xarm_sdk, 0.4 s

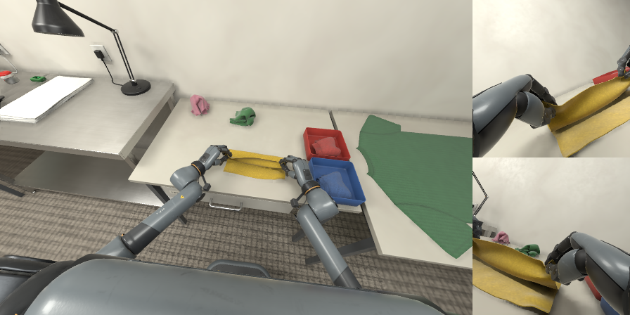R 539 -150 858, 61 48 -63, 71 1 70, 0, tips 19 48 120, 24 58 124, 6 51 121, -14 43 56. L 561 91 856, 51 -56 -65, -68 19 -70, 0, tips 16 -47 120, 24 -56 125, 6 -57 124, -13 -51 121. Base. Head 6 52. Camera 125 8 1416, 61 6 -79, 10 -99 0
right.set_servo_cartesian([538.6, -149.5, 858.0, 131.7, -19.8, 111.5])
right.set_gripper_position(0)
right.move_thumb(19.1, 48.0, 120.2)
right.move_index(24.5, 57.7, 124.2)
right.move_middle(5.6, 51.1, 121.3)
right.move_ring(-13.5, 42.6, 56.4)
left.set_servo_cartesian([560.8, 90.9, 856.3, -132.8, -16.6, -122.8])
left.set_gripper_position(0)
left.move_thumb(15.8, -46.9, 120.3)
left.move_index(24.3, -56.0, 124.6)
left.move_middle(5.6, -56.6, 124.4)
left.move_ring(-12.9, -51.1, 120.9)
base.move(0.0, 0.0, 0.0)
head.move(6.0, 52.0)

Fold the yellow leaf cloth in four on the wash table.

right.set_servo_cartesian([513.5, -147.0, 835.4, 131.3, -19.2, 111.1])
right.move_thumb(22.0, 72.8, 105.5)
right.move_index(23.5, 39.6, 116.2)
right.move_middle(5.6, 40.7, 115.3)
right.move_ring(-13.4, 42.7, 56.3)
left.set_servo_cartesian([537.4, 92.6, 835.0, -132.5, -16.4, -123.6])
left.move_thumb(21.4, -72.0, 105.5)
left.move_index(22.3, -36.1, 115.2)
left.move_middle(5.6, -46.3, 119.7)
left.move_ring(-13.0, -51.1, 120.9)
head.move(5.9, 52.0)
